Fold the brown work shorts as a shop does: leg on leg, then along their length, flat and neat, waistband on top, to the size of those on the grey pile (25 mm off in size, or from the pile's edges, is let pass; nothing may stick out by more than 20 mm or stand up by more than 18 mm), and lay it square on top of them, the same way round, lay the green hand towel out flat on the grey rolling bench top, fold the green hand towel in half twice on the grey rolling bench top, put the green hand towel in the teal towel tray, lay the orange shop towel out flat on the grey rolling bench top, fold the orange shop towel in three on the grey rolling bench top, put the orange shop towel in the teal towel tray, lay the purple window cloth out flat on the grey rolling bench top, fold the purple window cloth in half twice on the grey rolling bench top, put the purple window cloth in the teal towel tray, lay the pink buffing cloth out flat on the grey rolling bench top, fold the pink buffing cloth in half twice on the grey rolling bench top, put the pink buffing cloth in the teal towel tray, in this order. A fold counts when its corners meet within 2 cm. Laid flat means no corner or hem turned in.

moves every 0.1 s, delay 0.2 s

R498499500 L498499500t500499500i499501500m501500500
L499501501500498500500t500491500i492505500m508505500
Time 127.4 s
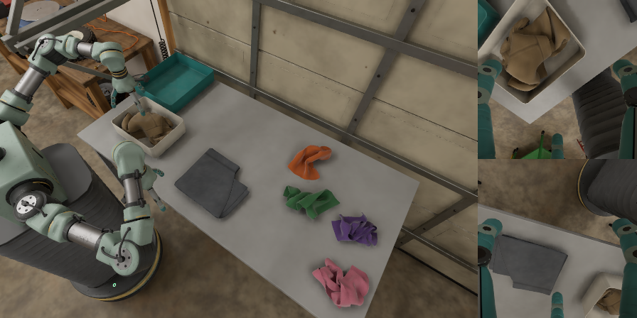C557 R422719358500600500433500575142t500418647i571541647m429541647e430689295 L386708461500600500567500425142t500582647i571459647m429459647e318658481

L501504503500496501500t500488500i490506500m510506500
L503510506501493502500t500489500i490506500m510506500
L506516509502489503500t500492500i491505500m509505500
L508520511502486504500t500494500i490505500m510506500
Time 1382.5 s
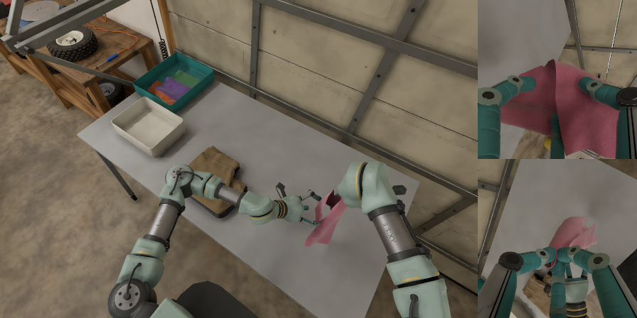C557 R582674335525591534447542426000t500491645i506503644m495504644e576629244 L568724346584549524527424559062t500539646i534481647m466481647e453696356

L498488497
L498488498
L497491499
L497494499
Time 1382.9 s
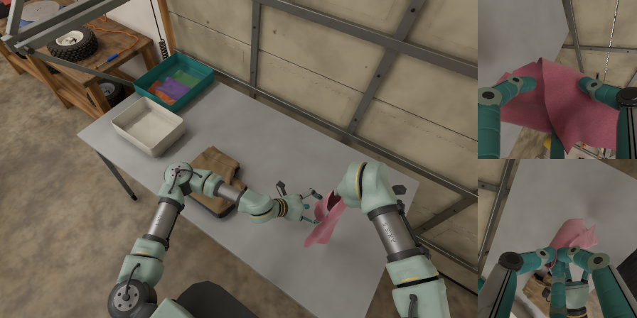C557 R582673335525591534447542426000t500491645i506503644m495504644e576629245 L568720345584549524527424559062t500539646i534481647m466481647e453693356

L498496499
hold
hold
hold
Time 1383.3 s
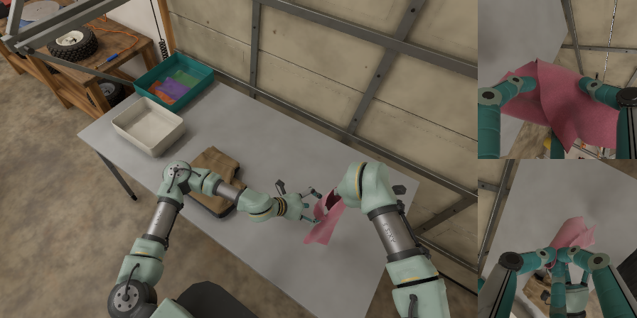C557 R582673335525591534447542426000t500491645i506503644m495504644e576629244 L567718345584549524527424559062t500539646i534481647m466481647e452692356

hold
hold
hold
hold
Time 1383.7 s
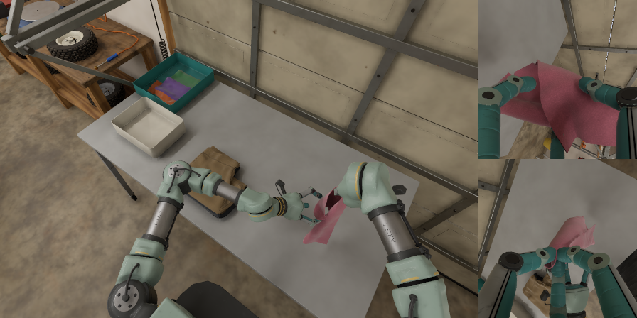C557 R582674335525591534447542426000t500491645i506503644m495504644e576629245 L568718345584549524527424559062t500539646i534481647m466481647e452692356

hold
hold
hold
hold
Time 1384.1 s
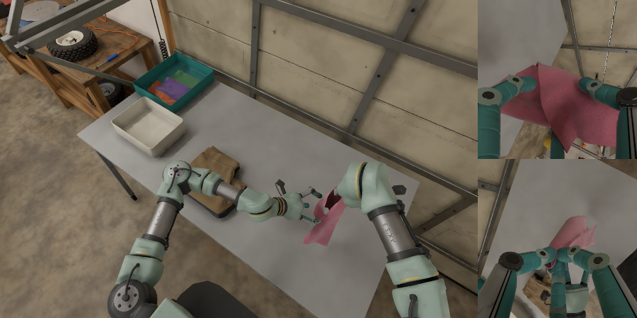C557 R582674335525591534447542426000t500491645i506503644m495504644e576629244 L568718345584549524527424559062t500539646i534481647m466481647e452692356

Lt500494500i494503500m505503500
L498498499t500488500i489506500m510506500
L498498498t500488500i489506500m510506500
L497497498t500488500i489506500m511506500
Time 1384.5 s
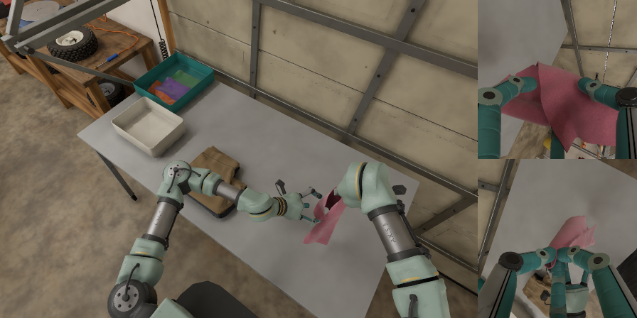C557 R582674335525591534447542426000t500491645i506503644m495504644e576629244 L567718345584549524527424559052t500533647i530483647m470483647e452692356

L498497497t500499500i497501499m502501499
L498496497t500495498i493504497m506504497
L498496496t500492497i489506495m510506496
L498496496t500497501i498501501m501501501
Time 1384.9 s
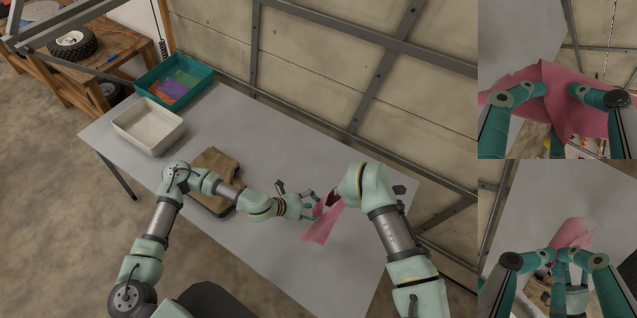C557 R582674335525591534447542426000t500491645i506503644m495504644e576629244 L567718345584549524527424559033t500525646i521488646m478487646e452692357

L498497496t500499502i500500502m500500502
L498497497499500499500t500502501i503499502
Lt500496498i495503498m505503498
L498499498t500498500i499501500m501500500
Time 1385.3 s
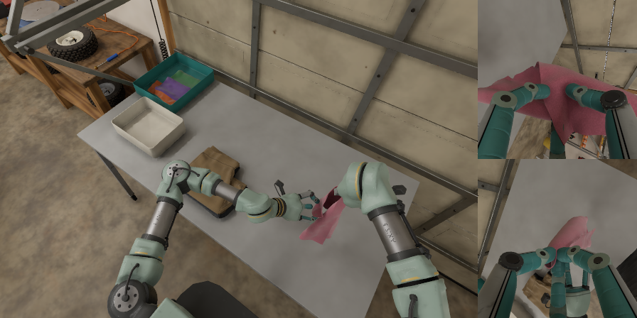C557 R582674335525591534447542426000t500491645i506503644m495504644e576629244 L566717344584548523527424559026t500521647i517490646m481489646e452691357

L499499498t500496499i496503498m504502498
Lt500494498i494504497m506504497
Lt500502501i503498501m499499501
hold
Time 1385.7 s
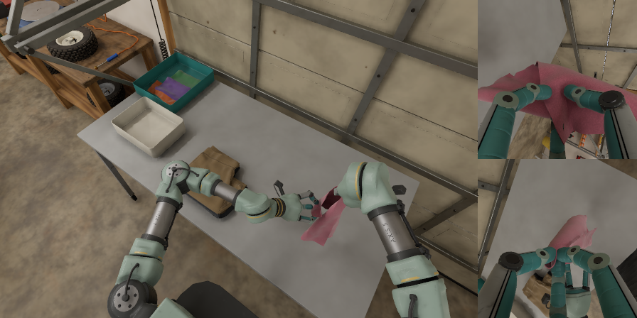C557 R582674335525591534447542426000t500491645i506503644m495504644e576629245 L566717344585548523526424560016t500516645i513493644m486492644e451692357

hold
Lm498499501
hold
hold
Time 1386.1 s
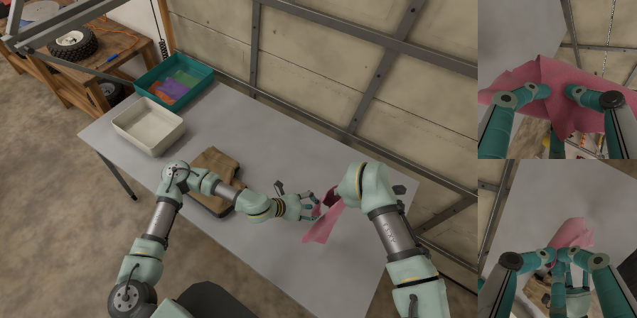C557 R582674335525591534447542426000t500491645i506503644m495504644e576629245 L566717344585548523526424560023t500520647i517490646m483490646e451692357

hold
hold
hold
hold
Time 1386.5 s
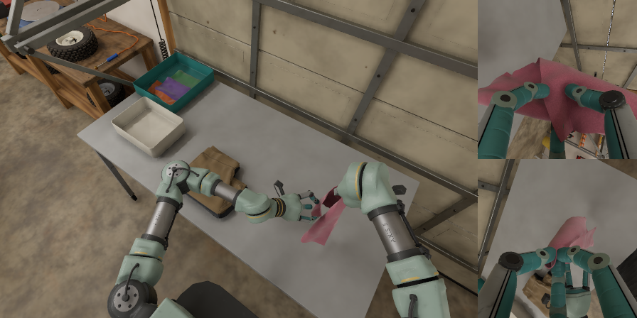C557 R582674335525591534447542426000t500491645i506503644m495504644e576629245 L566717344585548523526424560024t500520647i517490646m483490646e451692357

hold
hold
hold
hold
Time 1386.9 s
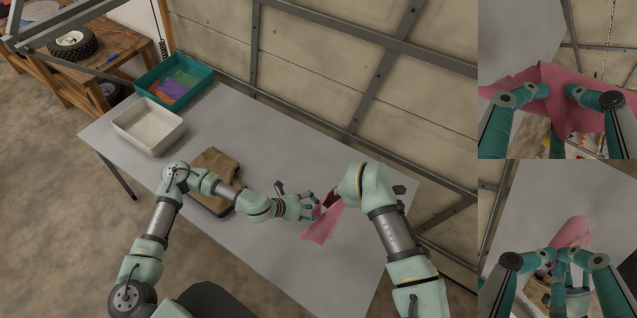C557 R582674335525591534447542426000t500491645i506503644m495504644e576629245 L566717344585548523526424560024t500520647i517490646m483490646e451692357

hold
hold
hold
hold
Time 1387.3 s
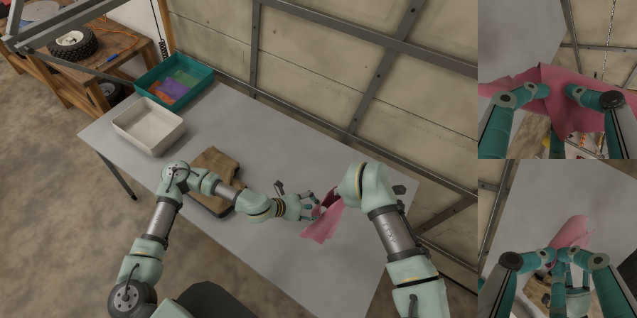C557 R582674335525591534447542426000t500491645i506503644m495504644e576629245 L566717344585548523526424560024t500520647i517490646m483490646e451692357

hold
hold
hold
hold
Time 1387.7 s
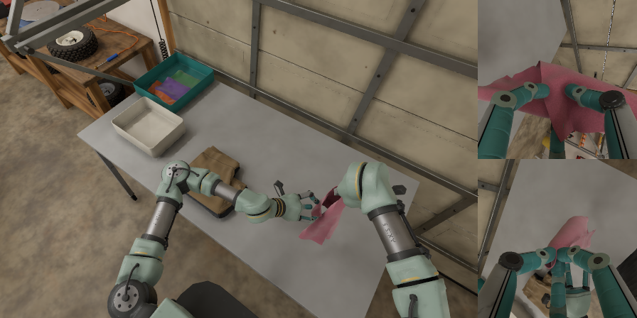C557 R582674335525591534447542426000t500491645i506503644m495504644e576629245 L566717344585548523526424560024t500520647i517490646m483490646e451692357

hold
hold
hold
hold
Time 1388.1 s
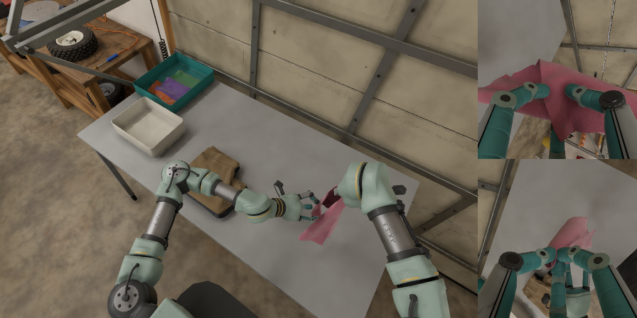C557 R582674335525591534447542426000t500491645i506503644m495504644e576629245 L566717344585548523526424560024t500520647i517490646m483490646e451692357

hold
hold
hold
hold
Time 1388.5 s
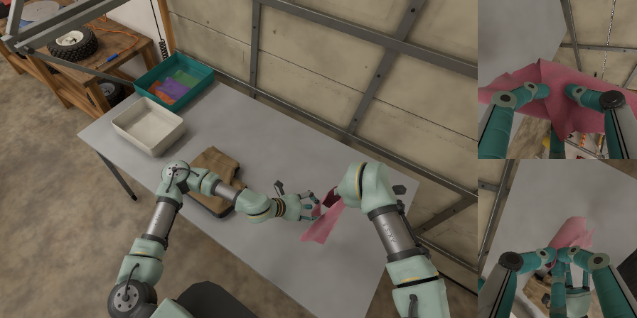C557 R582674335525591534447542426000t500491645i506503644m495504644e576629245 L566717344585548523526424560024t500520647i517490646m483490646e451692357

hold
hold
hold
hold
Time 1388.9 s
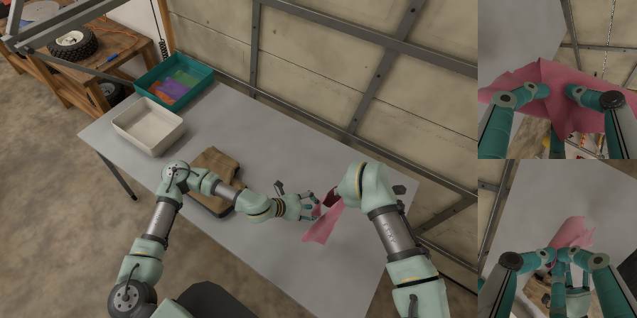C557 R582674335525591534447542426000t500491645i506503644m495504644e576629245 L566717344585548523526424560024t500520647i517490646m483490646e451692357

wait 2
Lt500499500
Lt500495500i496502501m503502501
hold
Lt500495500m504503500
Lt500495500i495503500m505503500
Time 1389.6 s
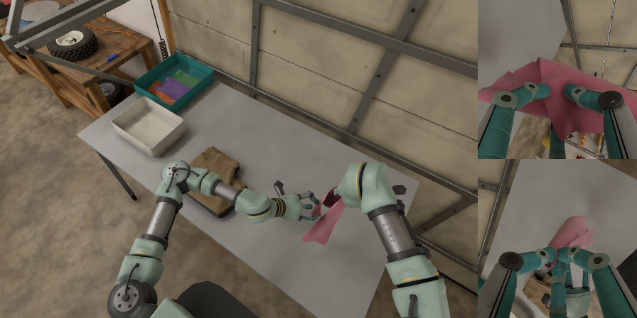C557 R582674335525591534447542426000t500491645i506503644m495504644e576629245 L566717344585548523526424560019t500516647i515491647m485491647e451692357

Lt500495500i494503500m505503500
Lt500495500i494503500m505503500
Lt500495500i494504499m506503499
Lt500495500i494504499m506503499
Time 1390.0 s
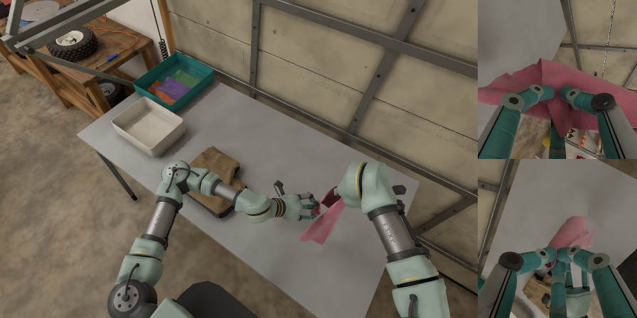C557 R582674335525591534447542426000t500491645i506503644m495504644e576629245 L566717344585548523526424560006t500510647i510494647m490494647e451692357

Lt500494499i494504499m506503499
Lt500493499i494503499m506504499
Lt500494499i493504499m502502499
Lt500493497i493504496m508505496
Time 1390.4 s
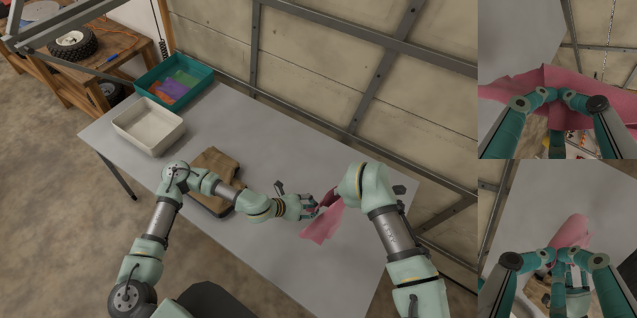C557 R582674335525591534447542426000t500491645i506503644m495504644e576629245 L566717344585548523526424560002t500508648i507496648m491495649e451692357

Lt500489494i488507492m514509492
Lt500486492i484509489m518511489
hold
Li485508491
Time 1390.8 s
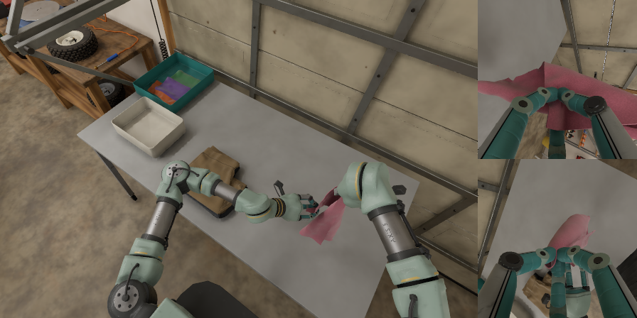C557 R582674335525591534447542426000t500491645i506503644m495504644e576629245 L566717344585548523526424560000t500507648i506498648m491494649e451692357

Lm517511490
hold
hold
hold
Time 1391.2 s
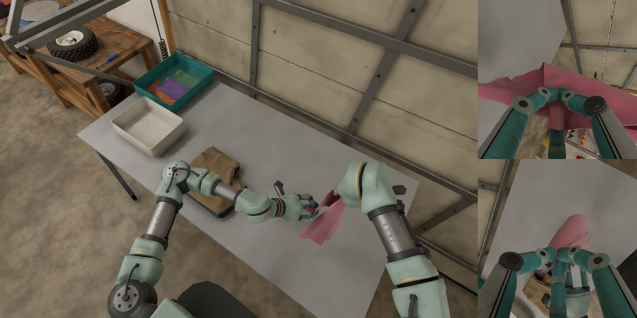C557 R582674335525591534447542426000t500491645i506503644m495504644e576629245 L566717344585548523526424560000t500507648i505498648m491494649e451692357

hold
hold
hold
hold
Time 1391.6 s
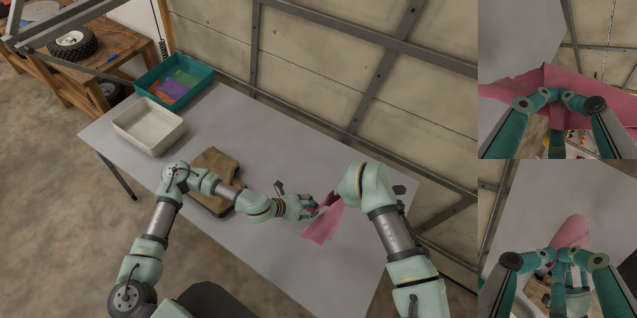C557 R582674335525591534447542426000t500491645i506503644m495504644e576629245 L566717344585548523526424560000t500507648i505498648m491494649e451692357

hold
hold
hold
hold
hold
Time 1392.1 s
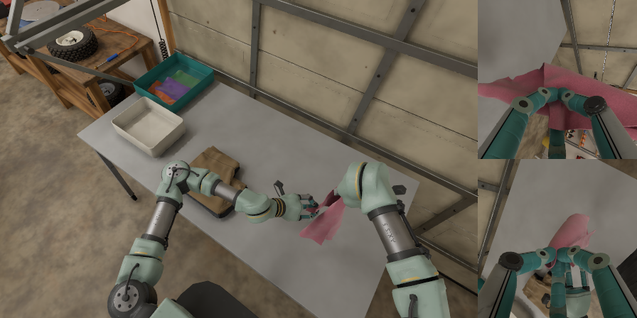C557 R582674335525591534447542426000t500491645i506503644m495504644e576629245 L566717344585548523526424560000t500507648i505498648m491494649e451692357

hold
R501498500 L499496502502501502500
R504496501500500499500 L499494507504502503500
R507496504501501498500 L499490513506503505500
R510495505502501497500 L498489516508504506500
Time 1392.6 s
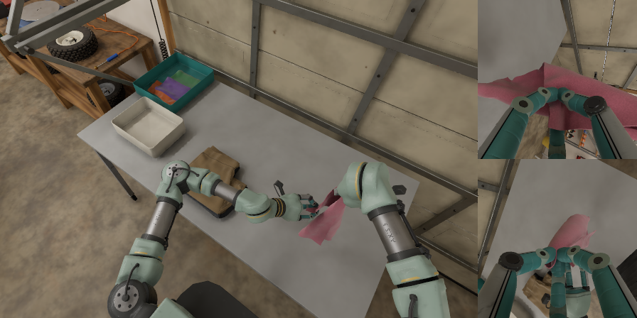C557 R583673335525591534447542426000t500491645i506503644m495504644e575629245 L566716344584549523528424559000t500507648i505498648m491494649e451690357

R512496508502501496500 L499486519509505507500e497475499
R514495509502501496500 L499486521510506508500
R513497511502502495500 L499485522511506508500
R513498512503502495500 L499485522511506508500
